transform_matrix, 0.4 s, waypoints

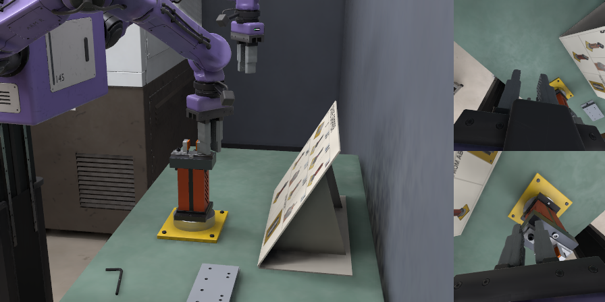R 461 6 204, 0 0 -100, -59 -81 0, 19. L 459 338 331, 0 0 -100, 72 -69 0, 28. Base. Camera 838 -1147 593, -27 91 -31, 96 28 0
right matrix: 0.805 -0.593 0.004 0.461 -0.593 -0.805 0.002 0.006 0.002 -0.004 -1.000 0.204; gripper: 0.019
left matrix: 0.691 0.723 -0.002 0.459 0.723 -0.691 -0.004 0.338 -0.004 0.001 -1.000 0.331; gripper: 0.028
base: 0.000 0.000 0.000

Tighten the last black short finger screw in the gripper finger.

right matrix: 0.797 -0.604 0.002 0.461 -0.604 -0.797 0.002 0.005 0.000 -0.002 -1.000 0.204; gripper: 0.024
left matrix: 0.691 0.723 -0.002 0.459 0.723 -0.691 -0.003 0.338 -0.004 0.001 -1.000 0.331
